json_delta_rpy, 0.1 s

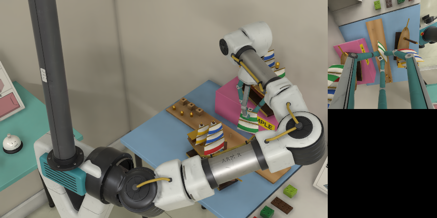R 566 -254 226, 3 -1 -100, -55 83 -2, 13, tips 0 -13 199, 11 6 199, -11 7 199. Base. Camera -501 -653 1230, 62 43 -66, 53 -84 -4

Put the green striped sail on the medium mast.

{"arm": {"position": {"x": -12.8, "y": 1.6, "z": 8.7}, "rotation": {"roll": -0.2, "pitch": 0.2, "yaw": 6.5}, "grip": 0.00, "index": {"index_x": -0.9, "index_y": 1.6, "index_z": 0.1}, "middle": {"middle_x": 0.0, "middle_y": -1.0, "middle_z": -0.8}}}
